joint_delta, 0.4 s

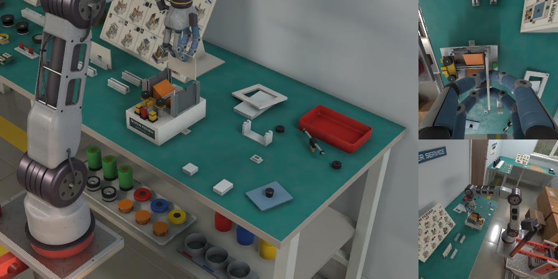R joints -4 12 92 -1 78 6, 811 32 196, -1 -1 -100, 100 -3 -1, 0, tips 18 -8 144, 18 6 144, -18 7 144, -18 -7 144. Torso joints 156. Base. Camera -389 -1053 1100, 62 51 -59, 64 -76 2

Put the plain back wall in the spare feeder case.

R500502506500492500501t500515492i500477487m500476487r500524485 B500500500
